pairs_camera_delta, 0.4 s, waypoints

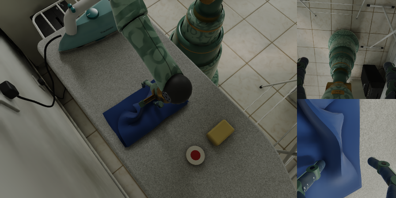R 3 -13 658, -35 5 94, -53 -83 -15, 49, tips 0 -31 96, 0 30 97. L 465 -251 514, -1 35 94, -77 59 -23, 83, tips 0 50 96, 0 -49 97. Camera 1533, 1 -35 -94

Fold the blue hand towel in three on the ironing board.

R: position x=+3 y=-11 z=-37 rotation rx=-5.9 ry=+4.6 rz=-1.8 grip=+1 thumb thumb_x=+0 thumb_y=+0 thumb_z=+1 index index_x=+0 index_y=+0 index_z=+0 | L: position x=+0 y=+0 z=+0 rotation rx=+0.0 ry=+0.0 rz=+0.0
